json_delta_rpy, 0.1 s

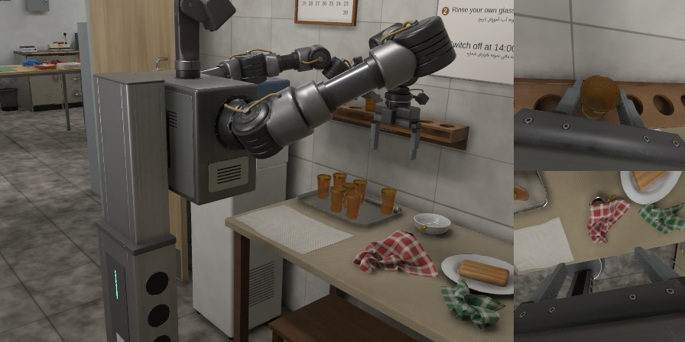R 479 -326 337, 0 0 -100, 0 -100 0, 110. L 869 44 384, 83 -18 -52, -22 -98 0, 53. Base. Camera -636 -1086 689, 61 73 -31, 77 -64 2

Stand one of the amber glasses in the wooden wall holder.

{"left": {"position": {"x": -0.2, "y": 0.1, "z": -1.0}, "grip": 0.46}}
